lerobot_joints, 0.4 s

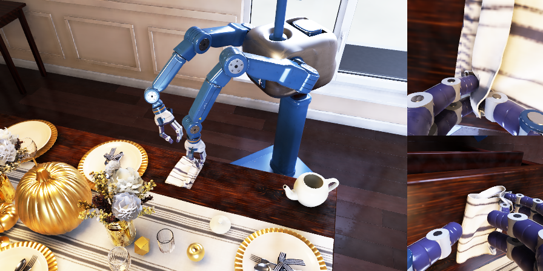R joints 112 -13 61 41 -62 -150, 610 2 104, -19 48 -85, -69 55 46, 24, tips 0 -21 145, 12 20 146, -12 20 146. L joints 118 -18 87 13 -33 143, 550 117 22, -5 3 -100, 74 -67 -6, 0, tips 0 7 146, 12 -5 147, -12 -4 148. Torso joints 704. Camera 1003 1125 1220, -32 -66 -68, -89 46 -2
{"right_j1.pos": 112.0, "right_j2.pos": -13.1, "right_j3.pos": 61.1, "right_j4.pos": 41.0, "right_j5.pos": -62.1, "right_j6.pos": -149.8, "right_grip.pos": 19, "right_thumb_x.pos": 0.0, "right_thumb_y.pos": -21.3, "right_thumb_z.pos": 145.4, "right_index_x.pos": 11.5, "right_index_y.pos": 20.1, "right_index_z.pos": 146.2, "right_middle_x.pos": -11.5, "right_middle_y.pos": 20.0, "right_middle_z.pos": 146.4, "left_j1.pos": 118.1, "left_j2.pos": -18.3, "left_j3.pos": 86.8, "left_j4.pos": 13.3, "left_j5.pos": -33.2, "left_j6.pos": 142.8, "left_grip.pos": 0, "left_thumb_x.pos": 0.0, "left_thumb_y.pos": 7.5, "left_thumb_z.pos": 146.4, "left_index_x.pos": 11.5, "left_index_y.pos": -4.6, "left_index_z.pos": 147.0, "left_middle_x.pos": -11.5, "left_middle_y.pos": -3.6, "left_middle_z.pos": 147.8, "t1.pos": 704.1}

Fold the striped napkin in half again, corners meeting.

{"right_j1.pos": 112.0, "right_j2.pos": -13.1, "right_j3.pos": 61.1, "right_j4.pos": 41.0, "right_j5.pos": -62.2, "right_j6.pos": -149.8, "right_grip.pos": 20, "right_thumb_x.pos": 0.0, "right_thumb_y.pos": -21.8, "right_thumb_z.pos": 146.1, "right_index_x.pos": 11.5, "right_index_y.pos": 20.2, "right_index_z.pos": 146.1, "right_middle_x.pos": -11.5, "right_middle_y.pos": 20.1, "right_middle_z.pos": 146.3, "left_j1.pos": 118.4, "left_j2.pos": -18.4, "left_j3.pos": 87.0, "left_j4.pos": 13.5, "left_j5.pos": -33.3, "left_j6.pos": 142.7, "left_grip.pos": 0, "left_thumb_x.pos": 0.0, "left_thumb_y.pos": -8.7, "left_thumb_z.pos": 138.8, "left_index_x.pos": 11.5, "left_index_y.pos": 5.9, "left_index_z.pos": 141.7, "left_middle_x.pos": -11.5, "left_middle_y.pos": 10.0, "left_middle_z.pos": 141.0, "t1.pos": 704.1}
